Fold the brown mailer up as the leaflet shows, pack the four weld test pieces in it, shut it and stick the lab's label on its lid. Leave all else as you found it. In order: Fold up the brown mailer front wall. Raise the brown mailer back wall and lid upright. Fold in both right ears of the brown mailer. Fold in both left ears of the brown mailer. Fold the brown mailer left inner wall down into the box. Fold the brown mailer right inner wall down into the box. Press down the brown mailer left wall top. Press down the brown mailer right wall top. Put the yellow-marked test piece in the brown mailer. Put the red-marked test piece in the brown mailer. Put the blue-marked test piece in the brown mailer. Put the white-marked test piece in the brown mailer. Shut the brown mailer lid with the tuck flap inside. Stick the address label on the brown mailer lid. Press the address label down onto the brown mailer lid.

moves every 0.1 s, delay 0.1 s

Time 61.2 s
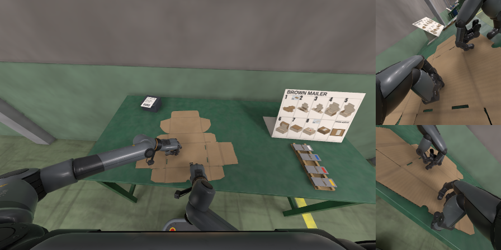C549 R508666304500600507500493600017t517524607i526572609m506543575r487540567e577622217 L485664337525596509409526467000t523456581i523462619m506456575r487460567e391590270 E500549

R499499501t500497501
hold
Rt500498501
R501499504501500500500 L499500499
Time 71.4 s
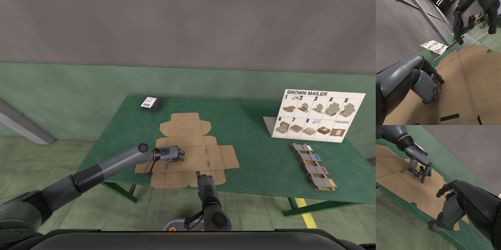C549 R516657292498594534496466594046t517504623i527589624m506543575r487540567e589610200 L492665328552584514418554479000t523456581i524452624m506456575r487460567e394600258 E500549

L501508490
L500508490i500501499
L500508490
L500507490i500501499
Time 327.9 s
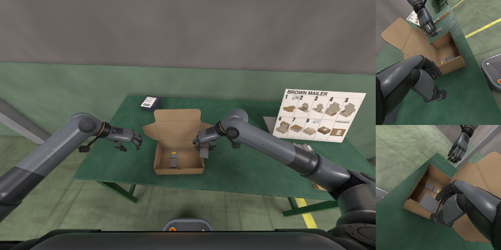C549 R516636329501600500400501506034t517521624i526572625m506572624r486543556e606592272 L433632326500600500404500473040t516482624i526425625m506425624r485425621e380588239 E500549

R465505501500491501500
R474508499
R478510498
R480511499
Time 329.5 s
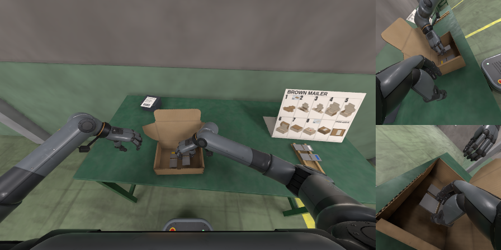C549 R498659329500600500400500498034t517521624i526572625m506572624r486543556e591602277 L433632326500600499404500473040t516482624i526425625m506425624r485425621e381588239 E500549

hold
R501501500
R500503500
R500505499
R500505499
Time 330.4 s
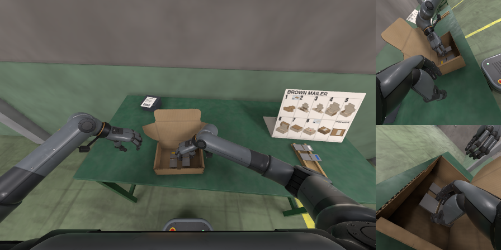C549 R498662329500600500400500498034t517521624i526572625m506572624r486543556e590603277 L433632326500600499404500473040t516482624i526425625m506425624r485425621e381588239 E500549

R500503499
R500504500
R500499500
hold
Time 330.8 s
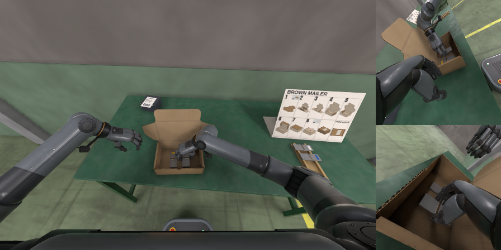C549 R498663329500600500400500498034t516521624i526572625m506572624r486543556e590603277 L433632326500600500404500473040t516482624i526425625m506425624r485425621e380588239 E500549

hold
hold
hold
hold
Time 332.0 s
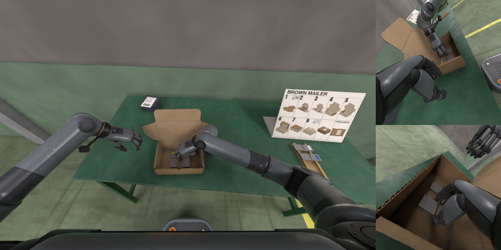C549 R498663329500600500400500498041t516517624i526575625m506576625r486543556e590603277 L433632326500600500404500473040t516482624i526425625m506425624r485425621e381588239 E500549

Rt500495500r500499505
Rm500503500r500499505
Ri500501500r500499505
Rr500499505
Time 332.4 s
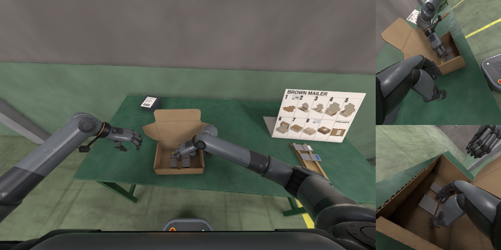C549 R498663329500600500400500498052t516513624i527581625m506581625r487541563e590603277 L433632326500600500404500473040t516482624i526425625m506425624r485425621e381588239 E500549

Rr500499504
hold
hold
hold
R500493500
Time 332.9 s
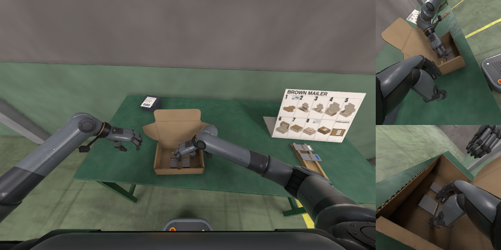C549 R498663329500600500400500498052t516512624i527581625m506581625r487540567e590603277 L433632326500600500404500473040t516482624i526425625m506425624r485425621e381588239 E500549

R500486500500501500500
R500483500
R501482500
R502476500
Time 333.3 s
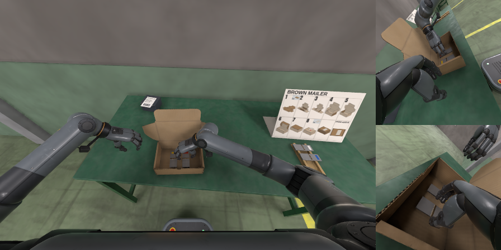C549 R498657329500600500400500499052t516512624i527581625m506581625r487540567e592602277 L433632326500600499404500473040t516482624i526425625m506425624r485425621e381588239 E500549

R503470500
R504467500
R506467500
R512474501
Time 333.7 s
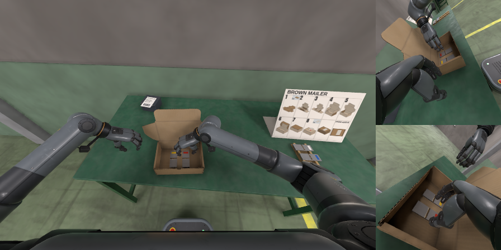C549 R499644329500600500400500499052t516512624i527581625m506581625r487540567e595597279 L433632326500600499404500473040t516482624i526425625m506425624r485425621e381588239 E500549

R519483501
R523488500
R525489499500501500500
R532493498500506499500
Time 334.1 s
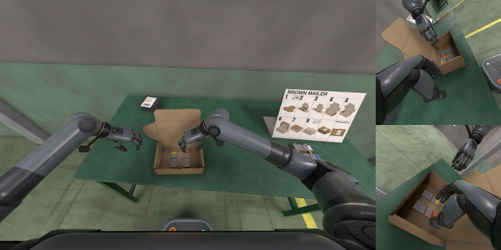C549 R508637329500600500400500499052t516512624i527581625m506581625r487540567e602593276 L433632326500600499404500473040t516482624i526425625m506425624r485425621e381588239 E500549

R541497496500512499500
R546499495500515500500
R547498495499516500500
R546497496499516500500
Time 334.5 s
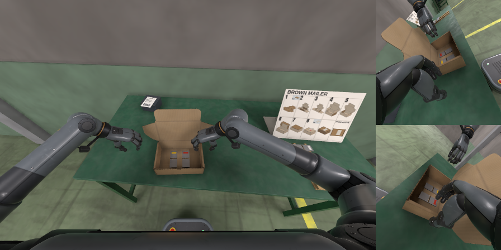C549 R525635327500600500401500517052t516512624i527581625m506581625r487540567e615588262 L433632326500600499404500473040t516482624i526425625m506425624r485425621e381588239 E500549

R545496497500516500500
R545497496500515500500
R545498495500515500500
R546499495500516499500
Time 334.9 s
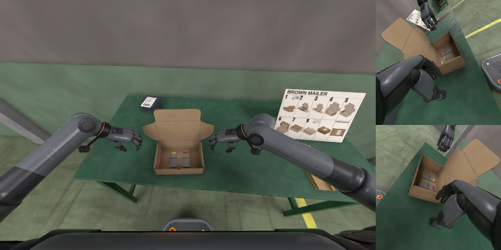C549 R545634325500600500408500540052t516512624i527581625m506581625r487540567e624577246 L433632326500600499404500473040t516482624i526425625m506425624r485425621e381588239 E500549

R546499495499516499500
R545498495499515500500
R545498496500515500500
R544500498500515499500
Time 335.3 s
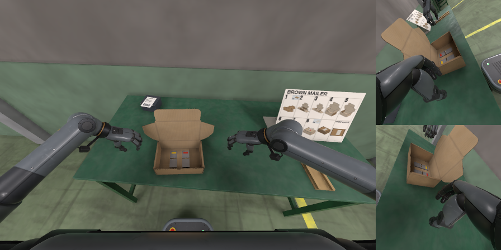C549 R565633323500600500420500560052t516512624i527581625m506581625r487540567e628563233 L433632326500600499404500473040t516482624i526425625m506425624r485425621e380588239 E500549

R543501501500516499500e501488479
R543503502500516500500 Le500500500
R542503502500515500500
R543503502500515499500
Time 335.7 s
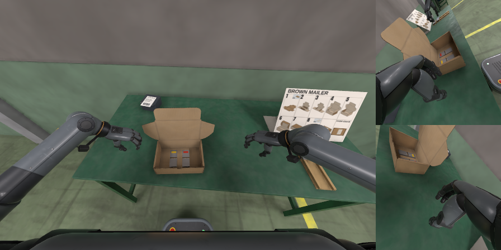C549 R584633324499600500437500577052t516512624i527581625m506581625r487540567e628559224 L433631326500600500404500473040t516482624i526425625m506425624r485425621e381587239 E500549

R543504501499515499500
R543503502500515499500
R543502502500515500500
R542501501500515500500
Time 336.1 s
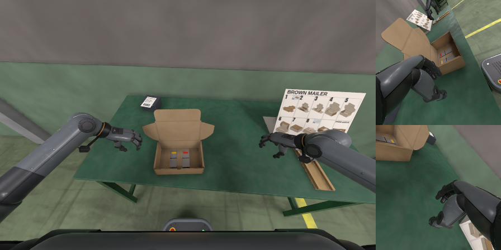C549 R603635324500600500456500590052t516512624i527581625m506581625r487540567e627561218 L433632326500600499404500473040t516482624i526425625m506425624r485425621e381588239 E500549

R541501501500516499500
R542501502500516499500
R543502502500515500500
R544507502500512500500
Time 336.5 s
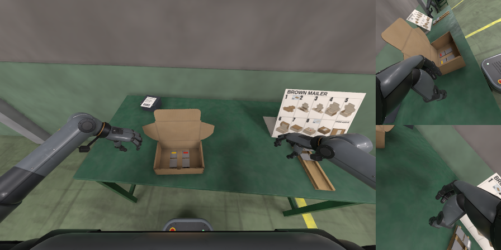C549 R621635325499600500478500598052t516512624i527581625m506581625r487540567e626564216 L433632326500600500404500473040t516482624i526425625m506425624r485425621e381588239 E500549

R545511503500510499500e501502507
R545513503500509499500
R545512503500509499500
R544511503500508500500
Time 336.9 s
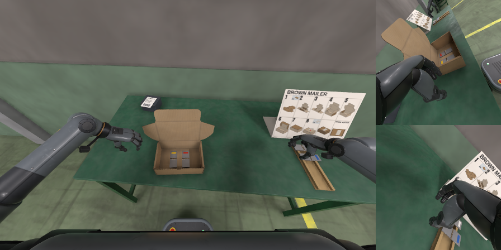C549 R640640326500600500493500600052t516512624i527581625m506581625r487540567e626566219 L433632326500600500404500473040t516482624i526425625m506425624r485425621e381588239 E500549

R545511502500508500500
R546512502500509499500
R544513503500508499500
R533515503500505499500
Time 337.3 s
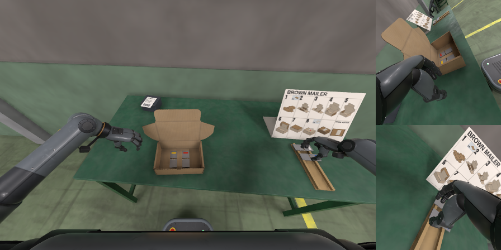C549 R660645327499600499506501600052t516512624i527581625m506581625r487540567e626572226 L433632326500600500404500473040t516482624i526425625m506425624r485425621e381588239 E500549

R521518501
R515519500
R512518499
R507516499
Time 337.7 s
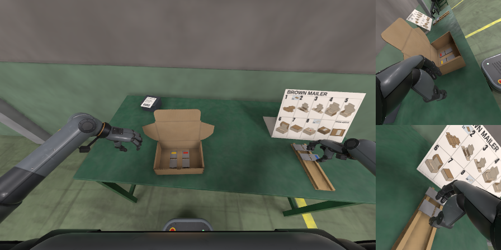C549 R669653327500600499509501600052t516512624i527581625m506581625r487540567e624579232 L433632326500600500404500473040t516482624i526425625m506425624r485425621e381588239 E500549

R502513500
hold
R500502500
hold
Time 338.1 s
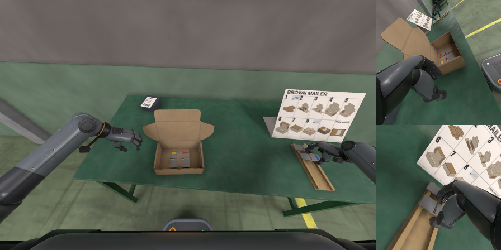C549 R671658327500600499509501600052t516512624i527581625m506581625r487540567e624581234 L433632326500600499404500473040t516482624i526425625m506425624r485425621e381588239 E500549

hold
hold
R500502499
R500504499501500500500
R499505499
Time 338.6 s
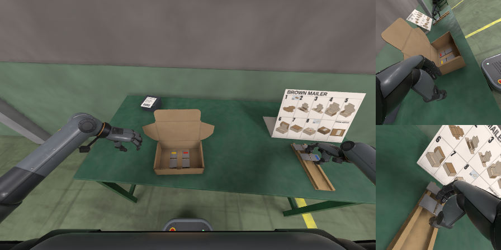C549 R671659327500600500509500600052t516512624i527581625m506581625r487540567e623581234 L433632326500600500404500473040t516482624i526425625m506425624r485425621e381588239 E500549

R499505499
R500505500
R500504500
R500505500
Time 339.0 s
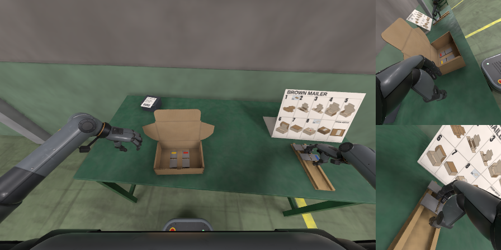C549 R670661327500600500509500600052t516512624i527581625m506581625r487540567e623583234 L433632326500600500404500473040t516482624i526425625m506425624r485425621e381588239 E500549

R500504499
hold
hold
hold
Rt500505500i500495500
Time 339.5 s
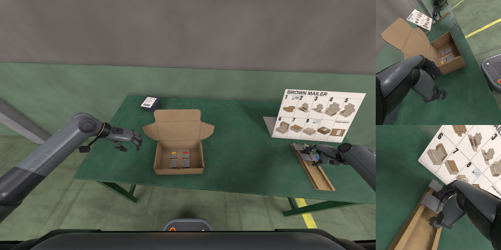C549 R670662327500600500509500600052t516512624i527581625m506581625r487540567e623583234 L433632326500600500404500473040t516482624i526425625m506425624r485425621e381588239 E500549

R500500501
Rt500505500i500499500
Rt500504500i500502500
Rt500504500
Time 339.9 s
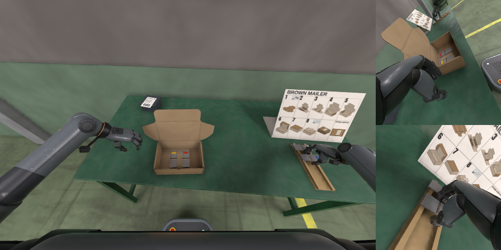C549 R670662327500600500509500600046t516518624i527580625m506581625r487540567e623583235 L433632326500600500404500473040t516482624i526425625m506425624r485425621e381588239 E500549

Rt500504500
Rt500504500
Rt500504500
hold
Rt500503500
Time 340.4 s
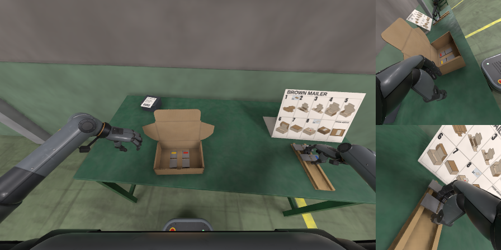C549 R670662327500600500509500600042t517523624i527580625m506581625r487540567e623583235 L433632326500600500404500473040t516482624i526425625m506425624r485425621e381588239 E500549

Rt500503500
Rt500503500
Rt500501500i500498500m500498500
Rt501508498i500495500m500495499r500500498
Rt502516495i499490499m500491498r500500497
Rt502521493i499489498m500489497
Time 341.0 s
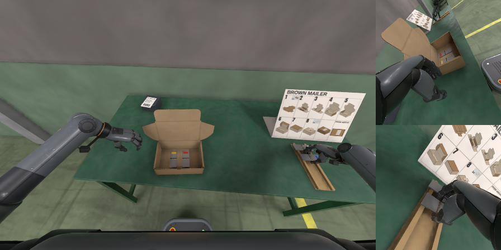C549 R670662327500600500509500600036t517526623i526579625m506579624r487540565e623583235 L433632326500600500404500473040t516482624i526425625m506425624r485425621e381588239 E500549

Rm500490498r500500497
Rt502521494i499488498m500489498r500500497
Rt502520494
Rr500500497
hold
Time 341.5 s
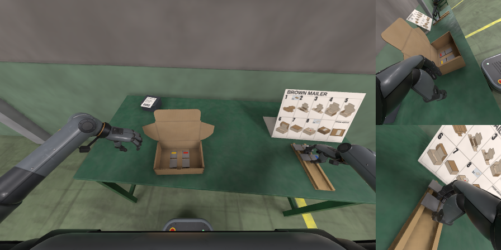C549 R670662327500600500509500600034t517527623i526578624m506578624r487540560e623583235 L433632326500600499404500473040t516482624i526425625m506425624r485425621e381588239 E500549

hold
R500498500r500501497
R500497500
R500495501
R499493501
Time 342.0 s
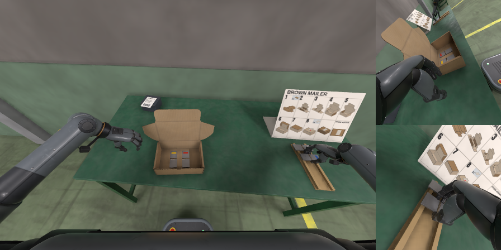C549 R670661327500600500509500600034t516527623i526578624m506578624r487541557e623583234 L433632326500600499404500473040t516482624i526425625m506425624r485425621e380588239 E500549

R499491500r500502499
R500488499
R500486500
R500486500
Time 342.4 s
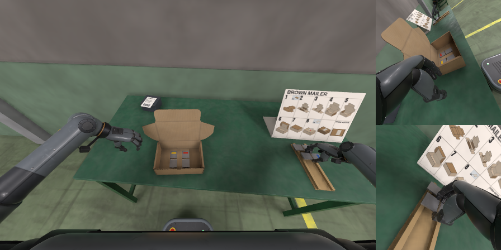C549 R670657327500600500509500600034t516527623i526578624m506578624r486543556e624580233 L433632326500600499404500473040t516482624i526425625m506425624r485425621e380588239 E500549

R500491500e503492499
hold
hold
hold
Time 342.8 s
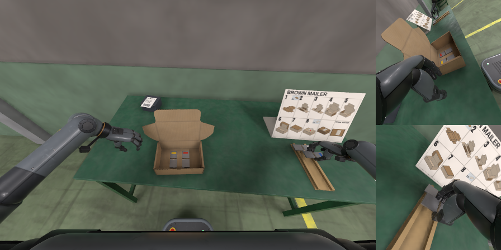C549 R670655328500600500509500600034t516527623i526578624m506578624r486543556e624579232 L433632326500600499404500473040t516482624i526425625m506425624r485425621e381588239 E500549

R496489501
R492479501
R490475502
R489476502
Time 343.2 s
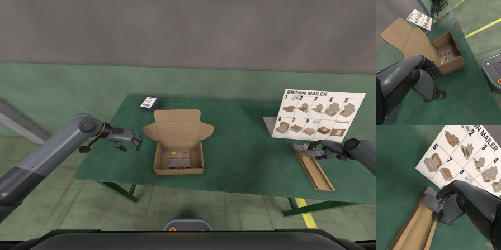C549 R668649328500600500509500600034t516527623i526578624m506578624r486543556e626574229 L433632326500600499404500473040t516482624i526425625m506425624r485425621e380588239 E500549

R490476502499500501500
R489477501499499501500
R475483499500495500500
R459489496500492500500e501485483
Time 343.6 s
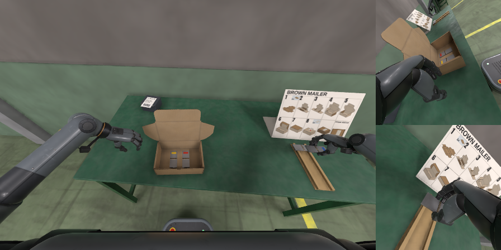C549 R663639329500600500507500600034t516527623i526578624m506578624r486543556e627568225 L433632326500600499404500473040t516482624i526425625m506425624r485425621e380588239 E500549

R451493494500490501500
R450494494500489500500
R451495494500490500500
R451494495500490501500e499493489
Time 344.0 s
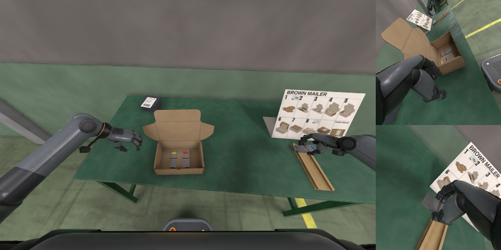C549 R642637326500600500492501600034t516527623i526578624m506578624r486543556e627564218 L433632326500600499404500473040t516482624i526425625m506425624r485425621e381588239 E500549

R451493496500489501500
R451493496500489501500
R451494496500487500500
R451497497500484500500e502495504
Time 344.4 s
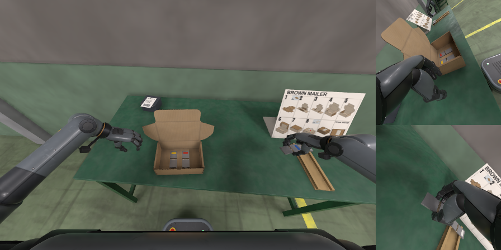C549 R621634324500600500477500597034t516527623i526578624m506578624r486543556e626562216 L433632326500600499404500473040t516482624i526425625m506425624r485425621e381588239 E500549

R452499498500483501500
R452500497500483501500
R452498498500483500500
R452498498500483500500
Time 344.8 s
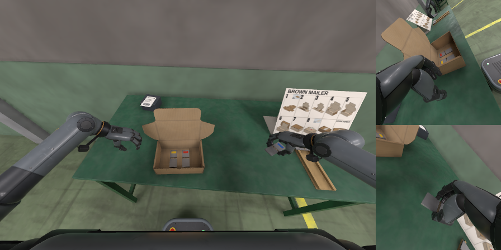C549 R600632323500600500453500588034t516527623i526578624m506578624r486543556e627558220 L433631326500600500404500473040t516482624i526425625m506425624r485425621e380587239 E500549

R452499498500483501500
R452500498500483501500
R451499499500483500500
R451499499500483501500
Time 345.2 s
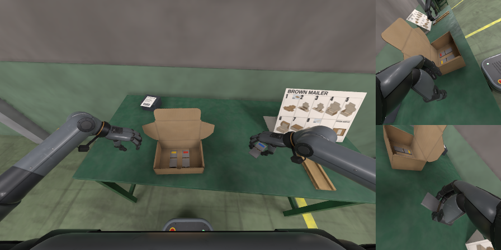C549 R579632323500600499432501573034t516527623i526578624m506578624r486543556e629557229 L433631326500600500404500473040t516482624i526425625m506425624r485425621e380588239 E500549

R451500501500484501500
R450500503500486501500
R450500504500487501500
R450501503500487500500
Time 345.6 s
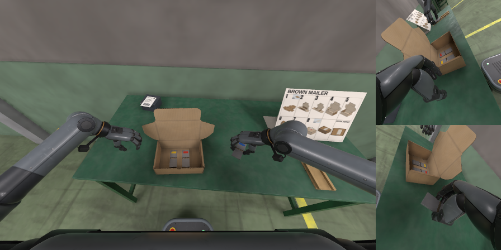C549 R558633323500600499417501556034t516527623i526578624m506578624r486543556e627569241 L433631326500600500404500473040t516482624i526425625m506425624r485425621e380588239 E500549

R450501503501486500500
R451501503501487501500
R451502503500487501500
R450502504500487501500
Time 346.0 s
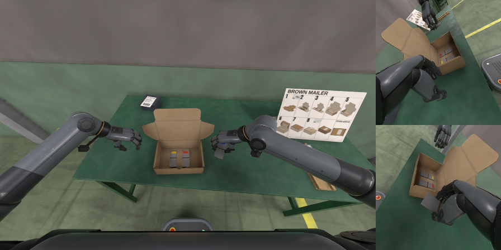C549 R536634325500600499407501538034t516527623i526578624m506578624r486543556e619583256 L433631326500600500404500473040t516482624i526425625m506425624r485425621e380588239 E500549

R450501505500487500500
R450500504500486500500
R450499503501486501500
R450500502501487501500
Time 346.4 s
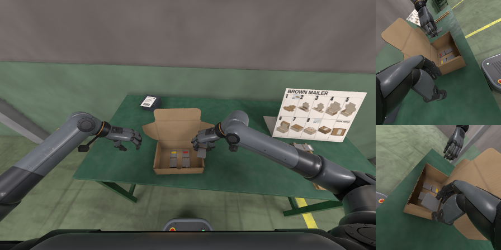C549 R514635327501600499402501518034t516527623i526578624m506578624r486543556e606591272 L433631326500600499404500473040t516482624i526425625m506425624r485425621e380588239 E500549

R450501502500487501500
R453502503500488500500
R462504502501493500500
R473508500
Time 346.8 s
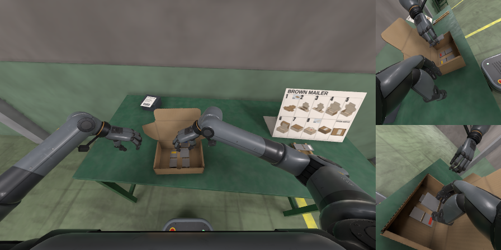C549 R493636328501600499400501499034t516527623i526578624m506578624r486543556e591595285 L433631326500600499404500473040t516482624i526425625m506425624r485425621e380587239 E500549

R478510499500500501500
R480510499
R486513500
R493517499
